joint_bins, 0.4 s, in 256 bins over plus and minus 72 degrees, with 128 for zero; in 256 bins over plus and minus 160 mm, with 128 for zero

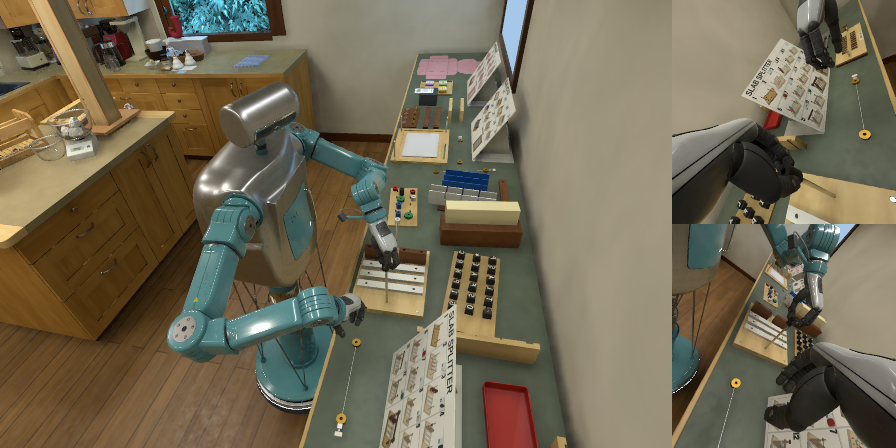R joints 8 75 7 113 105 -78 -43, 374 -359 1073, 0 0 -100, 42 91 0, 32, tips 15 23 125, 21 71 126, 4 70 125. L joints 70 3 -68 101 43 -85 39, 428 -116 1063, 1 -1 -100, -71 70 -1, 13, tips 15 -32 124, 21 -59 125, 4 -61 125. Torso joints 371. Base. Camera 566 -921 1893, -25 73 -63, 96 25 -9

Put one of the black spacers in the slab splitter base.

128 128 128 128 128 128 128 87 128 128 128 128 128 128 128 128 128 128 127 127 127 126 128 128 0 128 128 128 128 128 128 128 128 128 128 128 128 128
